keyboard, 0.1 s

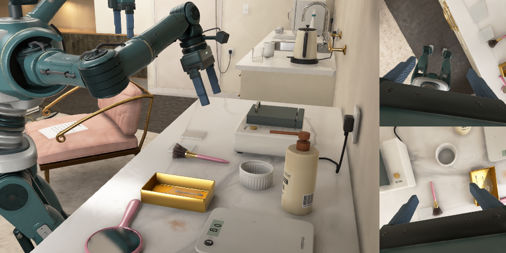R 56 276 1033, 33 94 -10, -30 0 -95, 110. L -217 154 1373, 0 100 0, 46 0 -89, 110. Camera 1410, 0 33 94, 100 0 0

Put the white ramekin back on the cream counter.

esc
